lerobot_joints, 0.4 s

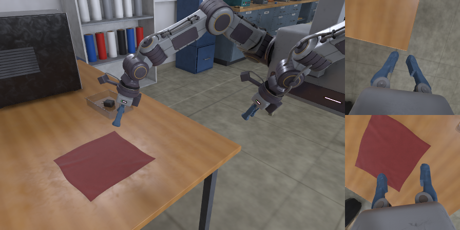R joints 123 1 -22 70 -10 -34 33, 552 -358 896, 30 -21 -93, -58 -81 0, 72. L joints 141 -1 63 126 18 -7 -41, 232 -88 921, 5 -47 -88, -99 -10 0, 17. Torso joints 399. Base. Camera 806 260 1287, -52 -68 -51, -80 60 1
{"right_j1.pos": 123.3, "right_j2.pos": 1.1, "right_j3.pos": -21.5, "right_j4.pos": 70.3, "right_j5.pos": -9.9, "right_j6.pos": -34.0, "right_j7.pos": 32.5, "right_grip.pos": 100, "left_j1.pos": 141.3, "left_j2.pos": -1.1, "left_j3.pos": 62.9, "left_j4.pos": 125.9, "left_j5.pos": 17.9, "left_j6.pos": -6.7, "left_j7.pos": -40.9, "left_grip.pos": 24, "t1.pos": 399.1, "forward.pos": 0.0, "left.pos": 0.0, "turn_left.pos": 0.0}

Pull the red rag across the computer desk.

{"right_j1.pos": 123.2, "right_j2.pos": 1.1, "right_j3.pos": -21.5, "right_j4.pos": 70.3, "right_j5.pos": -9.9, "right_j6.pos": -33.9, "right_j7.pos": 32.5, "right_grip.pos": 100, "left_j1.pos": 141.2, "left_j2.pos": -1.1, "left_j3.pos": 62.9, "left_j4.pos": 125.9, "left_j5.pos": 17.9, "left_j6.pos": -6.6, "left_j7.pos": -40.9, "left_grip.pos": 24, "t1.pos": 357.7, "forward.pos": 0.0, "left.pos": 0.0, "turn_left.pos": 0.0}
